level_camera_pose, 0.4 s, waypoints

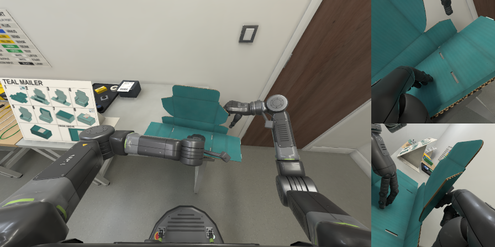R 175 439 414, -43 89 13, -85 -45 27, 68, tips 15 -12 123, 16 99 125, 6 43 74, -10 40 66, -21 39 60. L 59 519 287, 0 100 3, -23 3 -97, 96, tips 16 8 124, 21 -104 125, 4 -106 126, -12 -106 121, -28 -103 103. Base. Camera 1384, 0 74 67, 100 0 0
R544610354457589513415455527068t500500500i500500500m500500500r500500500l500500500 L515630322500600503477503403096t500500500i500500500m500500500r500500500l500500500 B500500500

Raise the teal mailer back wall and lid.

R542611344473596509409472529068i501498501m500500501r500500499 L515631321500600500476500403096t500499500i500498500m502503501r500501501l500499500
